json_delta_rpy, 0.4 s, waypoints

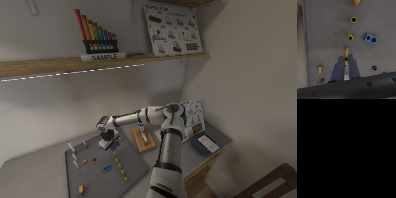R 638 229 86, 0 0 -100, -88 48 0, 11. Base. Head 0 31. Camera 260 0 695, 85 0 -52, 0 -100 0

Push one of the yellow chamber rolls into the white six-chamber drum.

{"arm": {"position": {"x": 50.4, "y": -39.0, "z": 63.5}, "rotation": {"roll": 0.2, "pitch": 0.4, "yaw": -9.6}, "grip": 0.06}, "head": {"pan": 0.1, "tilt": -0.1}}
